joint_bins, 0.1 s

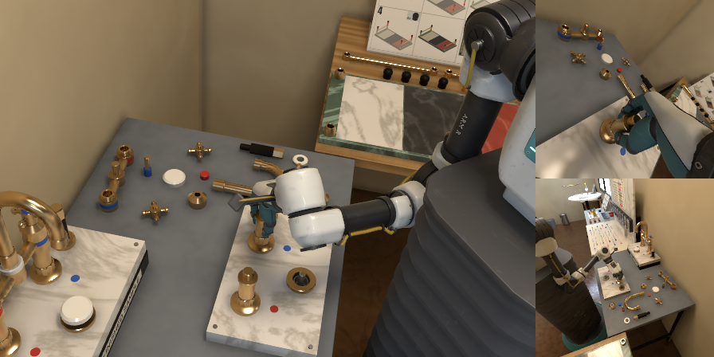R joints -7 2 109 -36 -106 92, 289 -346 87, 1 0 -100, -19 -98 0, 22, tips 16 28 124, 24 65 125, 6 64 125, -10 43 56, -22 42 51. Torso joints 453. Base. Camera 701 304 938, -39 -62 -69, -88 46 8

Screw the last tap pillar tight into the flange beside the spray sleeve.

128 128 128 128 128 128 18 128 128 128 128 128 128 128 128 128 128 128 128 128 128 128 128 128 128 128
